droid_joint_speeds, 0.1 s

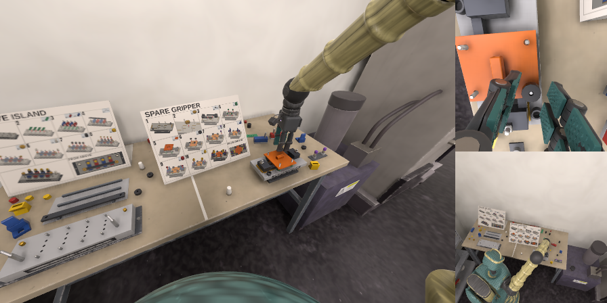R joints 156 10 7 111 -17 -47 101, 680 -230 108, 0 0 -100, 100 6 0, 37. Torso joints 502. Base. Camera 136 0 502, 78 1 -63, 1 -100 0

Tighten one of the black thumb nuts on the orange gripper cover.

[-0.10, 0.44, 0.38, -0.02, -0.69, -0.22, -1.62, 0.67, 0.000, 0.000, 0.000, 0.00]
